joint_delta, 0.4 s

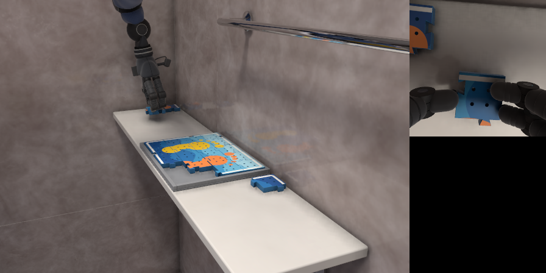R joints 107 -7 -115 86 -69 10 -87, 750 234 39, 15 -6 -99, -2 -100 6, 40, tips 0 -33 159, 15 23 157, -15 35 161. Torso joints 580. Base. Camera 393 -1073 403, 36 87 -33, 92 -38 0

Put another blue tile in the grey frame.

R505515505514491502521485t500510496i500500500m500486495 B500500500
